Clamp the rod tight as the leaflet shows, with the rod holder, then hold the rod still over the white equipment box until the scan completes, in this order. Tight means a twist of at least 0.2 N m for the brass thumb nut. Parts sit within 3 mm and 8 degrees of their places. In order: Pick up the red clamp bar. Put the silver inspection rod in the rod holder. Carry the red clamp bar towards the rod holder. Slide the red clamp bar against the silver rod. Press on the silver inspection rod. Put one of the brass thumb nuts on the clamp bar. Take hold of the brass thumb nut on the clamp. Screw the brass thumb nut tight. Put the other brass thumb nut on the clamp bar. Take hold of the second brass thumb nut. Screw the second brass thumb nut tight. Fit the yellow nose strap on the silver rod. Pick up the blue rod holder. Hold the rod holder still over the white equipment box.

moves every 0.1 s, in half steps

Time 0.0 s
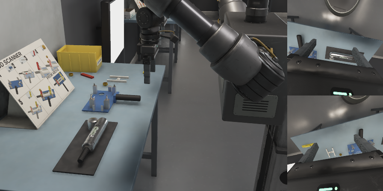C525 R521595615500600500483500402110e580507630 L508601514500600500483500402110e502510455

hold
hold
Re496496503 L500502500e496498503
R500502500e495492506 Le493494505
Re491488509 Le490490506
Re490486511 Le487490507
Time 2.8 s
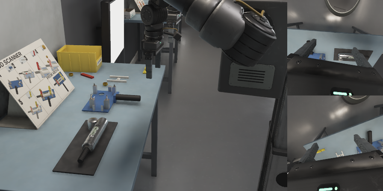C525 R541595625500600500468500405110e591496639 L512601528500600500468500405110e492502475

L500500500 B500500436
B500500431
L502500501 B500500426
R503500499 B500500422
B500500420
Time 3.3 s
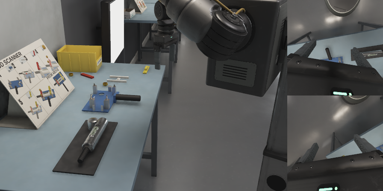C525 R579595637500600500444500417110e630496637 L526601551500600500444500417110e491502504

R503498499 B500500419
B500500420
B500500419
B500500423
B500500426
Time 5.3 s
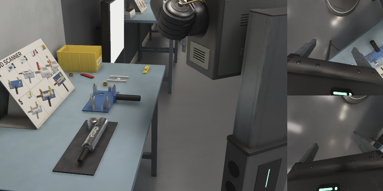C525 R651595647500600500408500460110e698496614 L560601603500600500408500460110e509502581

B562500500
B566500501
B568500501
B568500500
B565500500
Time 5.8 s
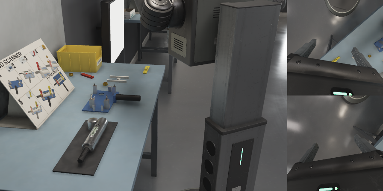C525 R636595680500600500408500460110e684496646 L545601636500600500408500460110e495502614

B560500500
B555500501
B547500500
B537500500
B529500500
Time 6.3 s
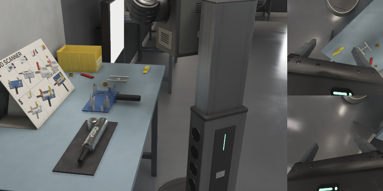C525 R626595704500600500409500460110e673496671 L535601659500600500409500460110e484502639

B517500500
B507500501
B501500505
B499500512
B499500521
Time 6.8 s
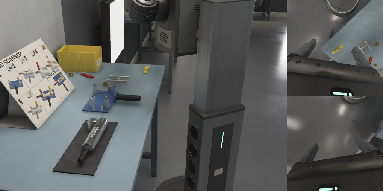C525 R622595707500600500409500457110e669496677 L532601660500600500409500457110e481502641

B500500530
R494500504 B500500539
L496500500 B500500546
R496498498 B500500552
B500500558
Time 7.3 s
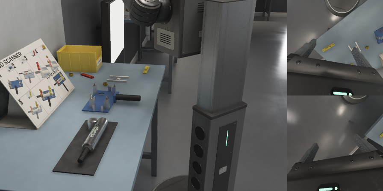C525 R598595714500600500418500443110e652496691 L517601653500600500418500443110e471502628

B500500566
B500500570
R497500501 B500500575
B500500578
L499500497 B500500580
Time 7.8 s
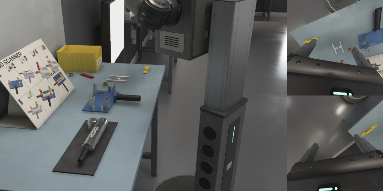C525 R558595718500600500436500423110e617496709 L497601637500600500436500423110e459502600

B500500582
B500500584
B500500584
B500500582
B500500580
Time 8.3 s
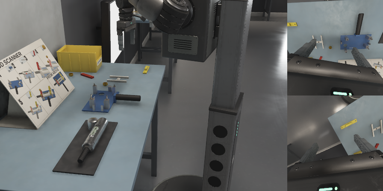C525 R513595708500600500463500407110e572496718 L480601612500600500463500407110e456502566

B500500579
B500500575
B500500571
B500500565
B500500560
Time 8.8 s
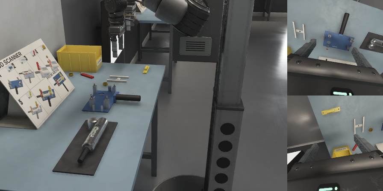C525 R479595688500600500489500401110e532496713 L472601587500600500489500401110e461502535

B500500553
B500500546
B500500539
R502500501 B500500531
B500500523
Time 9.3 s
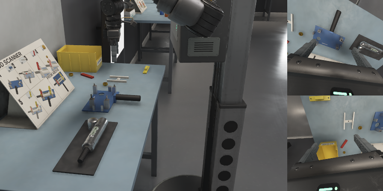C525 R463595674500600500503500400110e509496706 L471601573500600500504500400110e468502519

R503500504 L501500503 B500500514
B500500505
hold
hold
hold
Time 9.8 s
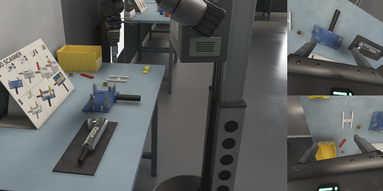C525 R461595673500600500505500400110e506496704 L471601572500600500505500400110e470502516

hold
hold
R502500501
R503498508
R503498515499500502500
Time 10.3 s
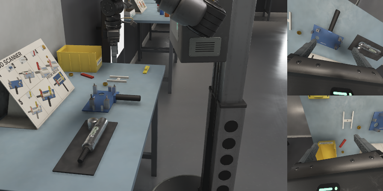C525 R461595674500600500505500400110e506496705 L471601572500600500505500400110e469502516

R504498522
R508498529500498504500e528502516
R509498536500498504500e534502517
R513498540498498504500e540508523
R518502545497496505500e545516530
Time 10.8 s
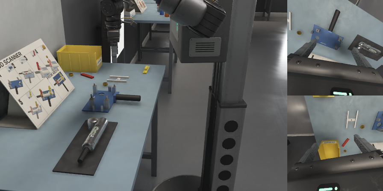C525 R464594682497600498507499400110e514498710 L471601572500600500505500400110e470502516

R520506548497496505500e551518533
R522512549497494505500e552526534
R526516547495492504500e555534533
R526522540493490505500e556540535
R529530535493488505500e554548534
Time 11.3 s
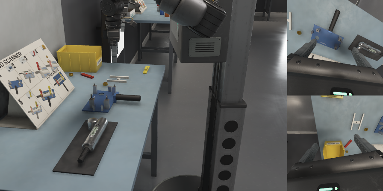C525 R470598694492599493514494401110e528505718 L471601572500600500505500400110e470502516

R528538528490484506500e550556534
R528546519490482506500e546564533
R523552507488478505500e536572530
R521558495488474505500e528580525
R514562482487470507500e519584521
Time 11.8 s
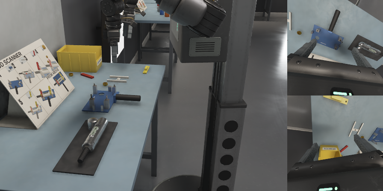C525 R476611696489598481533486407110e538522726 L471601572500600500505500400110e469502516

R507564468487464507500e506588519
R500564455487460507500e493588514
R495562444487456509500e480586508
R488560435488452510500e470584501
R481554427489446512500e457578496
